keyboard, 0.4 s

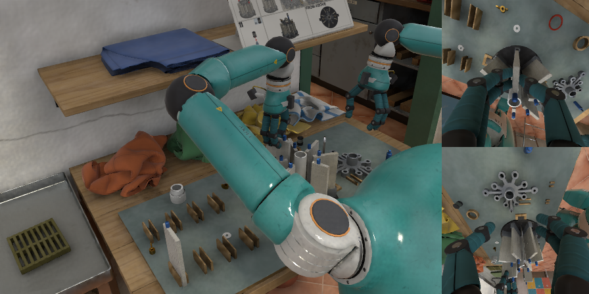R 355 565 1012, -22 97 -13, 51 0 -86, 69, tips 0 -44 146, 12 42 147, -12 43 146. L 109 560 914, -2 100 -2, 60 3 80, 4, tips 0 11 145, 12 -10 146, -12 -9 146. Base. Camera 753, -3 53 85, 100 6 0

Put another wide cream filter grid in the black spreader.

L> a2 f6 w2 l1 x4
